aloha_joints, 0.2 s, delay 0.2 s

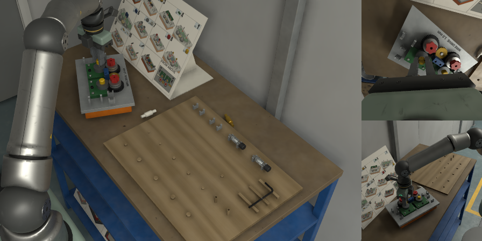R joints -45 44 2 68 -1 67 31, 487 461 103, 1 1 -100, 27 -96 -1, 17. Torso joints 510. Base. Camera -39 -680 1040, 43 56 -71, 80 -61 0
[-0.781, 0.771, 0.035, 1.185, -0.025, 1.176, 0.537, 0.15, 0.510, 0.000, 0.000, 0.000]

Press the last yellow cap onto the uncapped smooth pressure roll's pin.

[-0.782, 0.780, 0.035, 1.195, -0.025, 1.156, 0.539, 0.08, 0.510, 0.000, 0.000, 0.000]
